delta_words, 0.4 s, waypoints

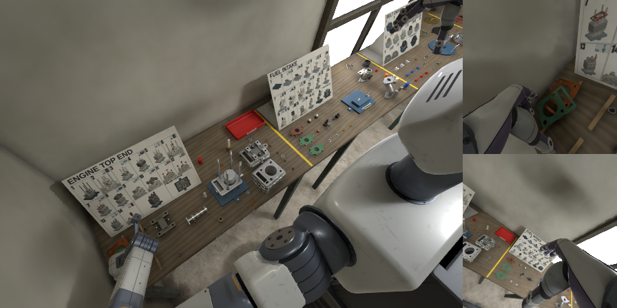R 466 328 558, 0 100 0, -58 0 82, 96, tips 15 -12 123, 21 106 124, 4 106 125, -13 107 122, -28 104 102. L -359 882 107, 0 100 0, 95 0 30, 71, tips 15 12 123, 15 -106 124, 6 -44 75, -10 -40 66, -21 -39 60. Base. Camera 950, 0 84 54, 100 0 0

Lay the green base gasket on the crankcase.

R right 0 L down 22 away 1 close 30t500480494i500523490m500500500r500500500l500500500 B500500500
